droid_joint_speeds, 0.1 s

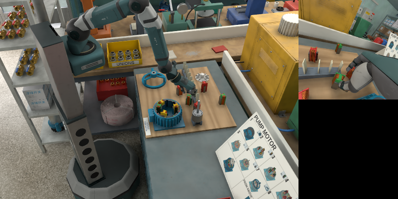R joints 41 58 108 -27 25, 503 -344 109, 24 13 -96, 50 -87 1, 23, tips 15 20 124, 15 73 126, 6 44 74. Torso joints 859. Base. Camera -249 -1209 1113, 36 64 -68, 85 -52 -4

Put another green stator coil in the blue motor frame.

[-0.01, 0.02, -0.04, 0.05, 0.03, 0.76, 0.000, 0.000, 0.000, 0.000, 0.000, 0.000, 0.000, 0.000, 0.000, 0.000, 0.000, 0.000, 0.00]
